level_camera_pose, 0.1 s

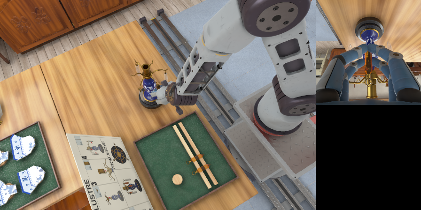R -57 861 486, -33 81 49, -84 -1 -55, 0, tips 18 -8 146, 18 5 146, -18 14 147, -18 -15 147. Base. Camera 1037, -7 89 44, 100 8 0
R486715371467581549416499445000t500500500i500500500m500500500r500500500 B500500500

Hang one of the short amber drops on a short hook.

R484717373467581549416499445000t500502499i500496498m500492497r500507497
